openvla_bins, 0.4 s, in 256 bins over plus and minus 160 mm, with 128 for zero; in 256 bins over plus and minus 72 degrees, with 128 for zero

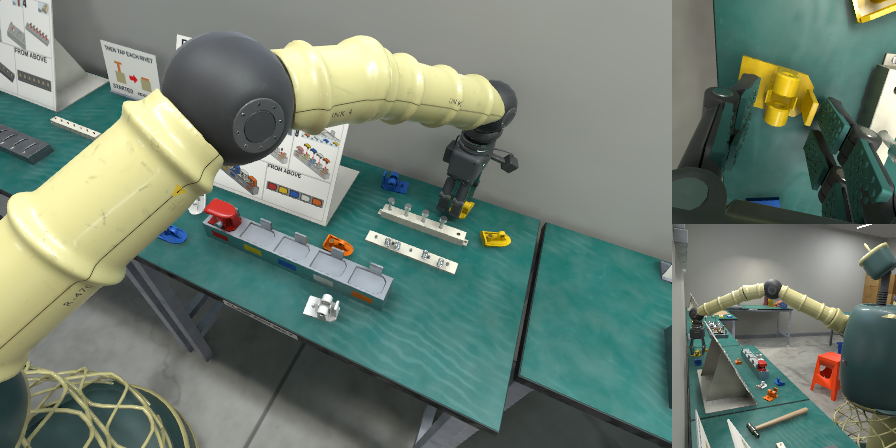R 261 -54 833, -1 64 77, -61 61 -51, 49. Base. Camera 637, 1 -64 -77

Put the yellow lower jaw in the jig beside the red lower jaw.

128 127 128 128 128 128 57 128 128 128
